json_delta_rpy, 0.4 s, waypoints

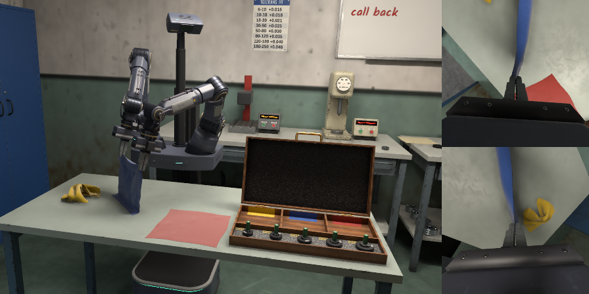R 444 -126 192, 19 -19 -96, 68 -68 27, 2. L 602 38 192, 19 -18 -96, -69 68 -26, 2. Base. Camera 1917 612 636, -95 -18 -24, -20 98 3

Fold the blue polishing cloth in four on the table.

{"right": {"position": {"x": -26.6, "y": 27.3, "z": -37.6}, "rotation": {"roll": -0.5, "pitch": -0.4, "yaw": 0.0}, "grip": 0.00}, "left": {"position": {"x": -25.6, "y": 28.3, "z": -36.6}, "rotation": {"roll": -0.8, "pitch": -0.5, "yaw": 0.1}, "grip": 0.00}}
